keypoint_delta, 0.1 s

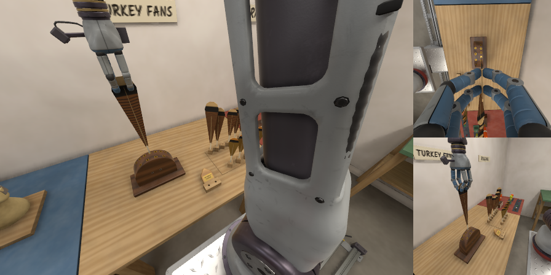R -246 148 405, -2 100 2, -50 -2 87, 0, tips 18 -7 146, 18 8 146, -18 7 146, -18 -8 147. Base. Camera 590, 0 65 76, 100 0 0

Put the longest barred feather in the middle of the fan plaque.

R500500500t500524486i500467478m500469479r500531479
